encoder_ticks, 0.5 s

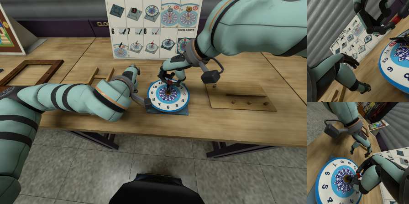R joints 119 62 -78 113 115 -62 31, 512 -12 77, 0 -1 -100, 39 92 -1, 2, tips 15 28 90, 15 48 92, 5 36 59. L joints 84 56 -54 139 69 -132 133, 547 113 45, 45 2 -89, -89 -3 -45, 60, tips 13 -3 104, 18 -75 105, 4 -75 105. Torso joints 83. Base. Camera 269 10 336, 54 8 -84, 10 -99 -4
3404,2751,1166,3339,3357,1345,2395,2,15,28,90,15,48,92,5,36,59,3001,2684,1436,3627,2838,544,3556,60,13,-3,104,18,-75,105,4,-75,105,83,0,0,2048

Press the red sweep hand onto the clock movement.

3386,2741,1158,3348,3318,1366,2408,1,14,28,90,15,47,91,5,36,61,3001,2684,1436,3628,2837,545,3555,60,13,-3,104,18,-76,105,4,-74,105,83,0,0,2048
